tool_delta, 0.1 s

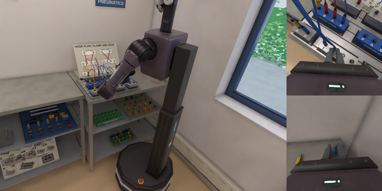R 97 721 2024, -48 57 66, 81 0 59, 20. L -136 701 1303, -54 80 26, 43 0 90, 11. Base. Camera 1612, 7 51 86, 99 -14 0

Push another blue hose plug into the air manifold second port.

R500500501 L497499506501500501489 B500500500
